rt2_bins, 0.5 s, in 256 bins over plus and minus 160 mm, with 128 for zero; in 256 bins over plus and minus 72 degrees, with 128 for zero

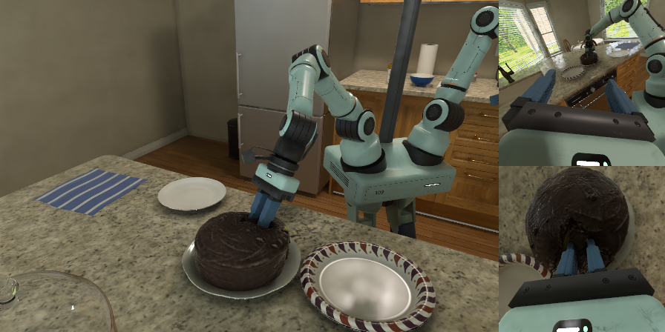R 376 -619 86, 17 -45 -88, -94 -35 -1, 23. L 272 119 286, 20 -98 -7, -90 -16 -40, 94. Camera 1025 -790 532, -88 21 -42, 24 97 -2

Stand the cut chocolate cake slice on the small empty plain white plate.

0 126 133 158 128 128 128 207 128 128 128 128 128 128 0
